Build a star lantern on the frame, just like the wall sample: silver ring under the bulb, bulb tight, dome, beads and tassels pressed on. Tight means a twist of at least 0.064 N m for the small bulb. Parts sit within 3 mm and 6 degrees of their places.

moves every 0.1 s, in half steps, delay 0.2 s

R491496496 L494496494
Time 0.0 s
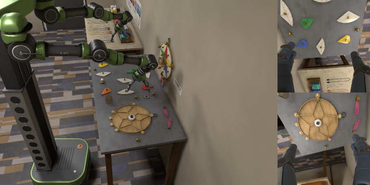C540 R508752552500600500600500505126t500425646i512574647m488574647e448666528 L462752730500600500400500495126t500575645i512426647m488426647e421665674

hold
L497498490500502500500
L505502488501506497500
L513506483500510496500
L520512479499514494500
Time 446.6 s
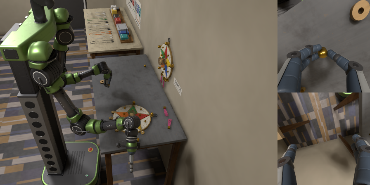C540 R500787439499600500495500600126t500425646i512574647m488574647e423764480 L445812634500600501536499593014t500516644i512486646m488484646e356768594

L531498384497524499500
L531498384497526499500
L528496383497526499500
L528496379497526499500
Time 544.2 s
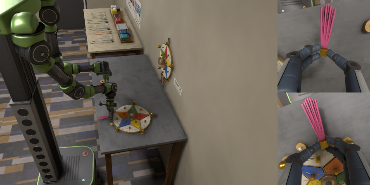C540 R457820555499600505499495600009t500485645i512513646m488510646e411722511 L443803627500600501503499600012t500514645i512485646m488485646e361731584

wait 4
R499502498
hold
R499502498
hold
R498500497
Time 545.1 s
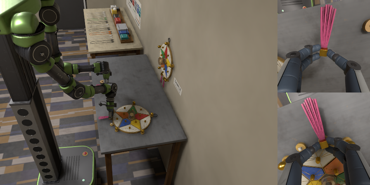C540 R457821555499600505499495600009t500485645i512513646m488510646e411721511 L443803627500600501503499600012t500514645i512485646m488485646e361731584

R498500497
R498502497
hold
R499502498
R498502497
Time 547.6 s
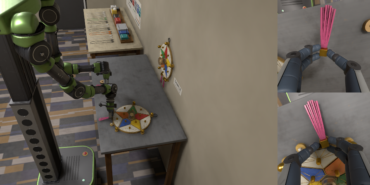C540 R458822555499600505499495600024t500478645i512521647m488519646e412721511 L443803627500600501503499600012t500514645i512485646m488485646e361731584

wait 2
R499498498
R499498498497492499500
R497498499496482500500
R496498500495474499500
R496498500493472497500
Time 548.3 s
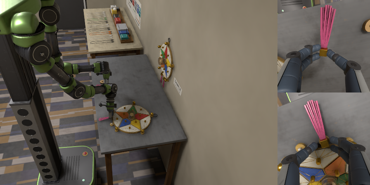C540 R458822555498600505496495600028t500477645i512522647m488523646e412721512 L443803627500600501503499600012t500514645i512485646m488485646e361731584

R496500500493474497500
R496500500495478499500
R497500499497486499500
hold
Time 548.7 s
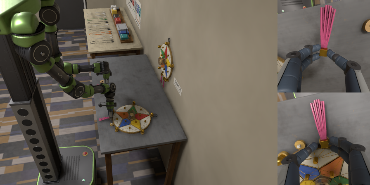C540 R457822555499600500481499598028t500477645i512522647m488523646e410721513 L443803627500600501503499600012t500514645i512485646m488485646e361731584

hold
Li500511496
R497498499501500495500
R496498498503500489500
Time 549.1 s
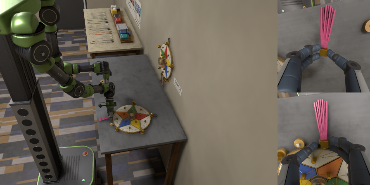C540 R457822555499600500476500597028t500477645i512522647m488523646e410721513 L443803627500600501503499600012t500514645i512485646m488485646e361731584

R495500499505500485500
R496500498505500485500
R496500498503500489500
hold
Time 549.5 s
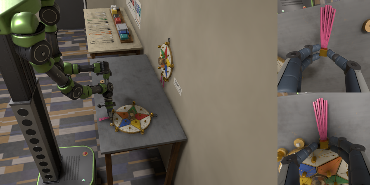C540 R457822555506600502476500597028t500477645i512522647m488523646e407723510 L443803627500600501503499600012t500514645i512485646m488485646e361731584

hold
hold
R499500498t500504500i500495500m500496500
hold
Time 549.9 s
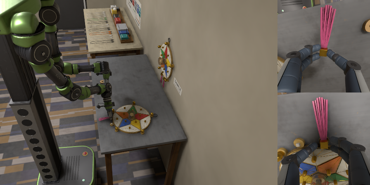C540 R457822555509600502476500597028t500477645i512522647m488523646e406724509 L443803627500600501503499600012t500514645i512485646m488485646e361731584

R498500497t500504500i500495500m500496500
Rt500504500i500494499m500496500
Rt500504500i500495500m500496500
R499500498t500504500i500495500m500496500
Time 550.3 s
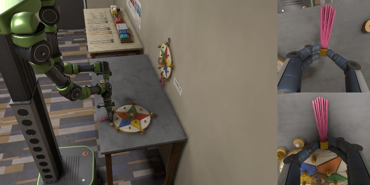C540 R457822555509600502476500597019t500481645i512517647m488518646e406724509 L443803627500600501503499600012t500514645i512485646m488485646e361731584

Rt500504500i500501500m500496500
Rt500501500i500497499m500499500
Rt500507497i500493497m500495498
Rt500512495i500488496m500491496
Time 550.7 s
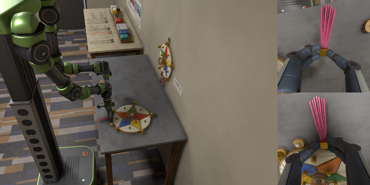C540 R457823555509600502476500597015t500484646i512516647m488516647e406724509 L443803627500600501503499600012t500514645i512485646m488485646e361731584

Rt500509496i500491497m500492497
Rt500509497i500490497
hold
hold
